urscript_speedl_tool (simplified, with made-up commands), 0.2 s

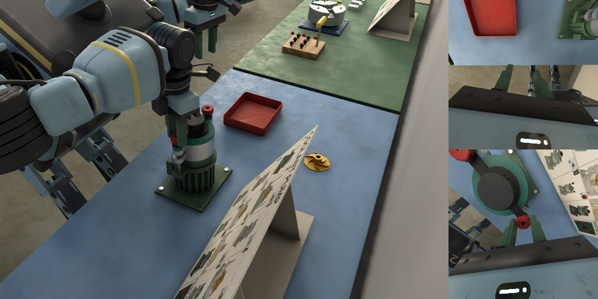R -87 503 639, 0 100 0, 63 0 -78, 28. L -38 455 955, -1 100 0, -65 0 -76, 43. Base. Camera 707, 2 65 76, 100 -3 0

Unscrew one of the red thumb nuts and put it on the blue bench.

right: speedl(in_tool([0.000, 0.000, 0.000, 0.00, 0.00, -2.08]), a=5)
right: rq_move(255)
left: speedl(in_tool([0.000, 0.000, 0.000, 0.00, 0.00, 0.00]), a=5)
left: rq_move(156)
set_base([0.000, 0.000, 0.00])
